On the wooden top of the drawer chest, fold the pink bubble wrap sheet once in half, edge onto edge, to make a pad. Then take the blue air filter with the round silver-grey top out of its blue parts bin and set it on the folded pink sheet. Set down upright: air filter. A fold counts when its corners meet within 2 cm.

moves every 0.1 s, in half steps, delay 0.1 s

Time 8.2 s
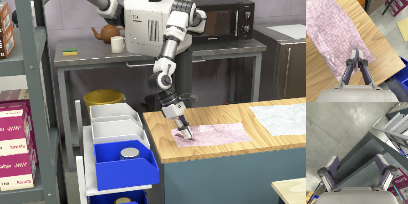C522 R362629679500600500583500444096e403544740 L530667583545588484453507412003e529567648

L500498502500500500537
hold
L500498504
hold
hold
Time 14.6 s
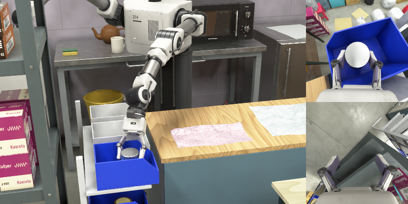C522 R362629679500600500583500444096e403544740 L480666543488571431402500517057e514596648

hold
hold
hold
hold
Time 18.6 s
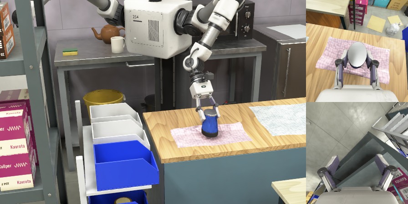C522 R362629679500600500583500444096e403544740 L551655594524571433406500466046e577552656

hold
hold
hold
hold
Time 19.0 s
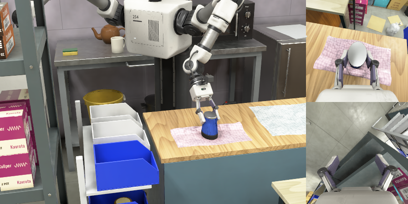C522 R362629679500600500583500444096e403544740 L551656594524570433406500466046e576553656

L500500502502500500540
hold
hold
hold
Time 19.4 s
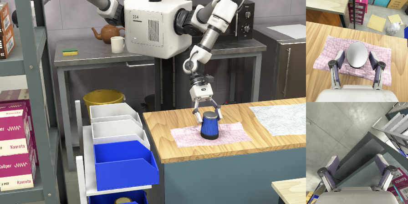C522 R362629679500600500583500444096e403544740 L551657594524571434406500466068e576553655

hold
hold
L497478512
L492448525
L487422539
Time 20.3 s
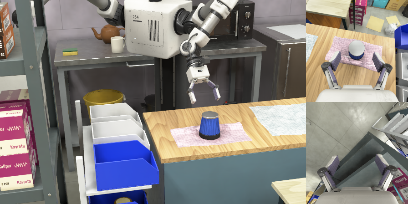C522 R362629679500600500583500444096e403544740 L548641602523571434406499467086e583542665

L494458524
hold
L500500500
hold
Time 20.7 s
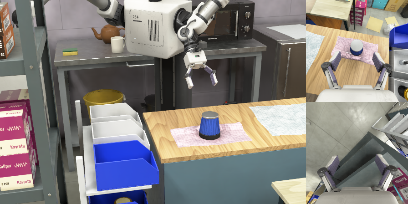C522 R362629679500600500583500444096e403545739 L546629609523571434406500466086e585536671

hold
hold
hold
hold
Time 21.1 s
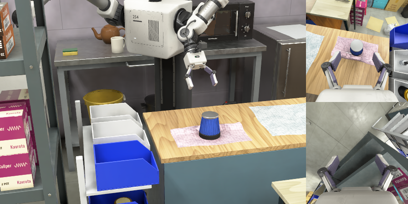C522 R362629679500600500583500444096e403544740 L546629609524571434406500466086e584536671

hold
hold
hold
hold
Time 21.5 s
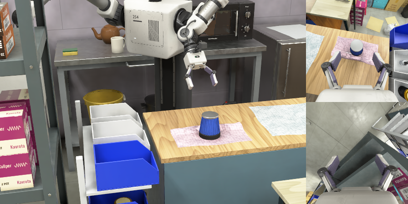C522 R362629679500600500583500444096e403544739 L546629609524571434406500466086e584536671

hold
hold
hold
hold
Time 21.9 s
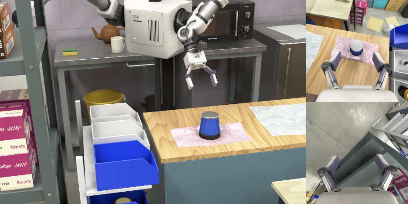C522 R362629679500600500583500444096e403544740 L546629609524571434406500466086e584536671

done
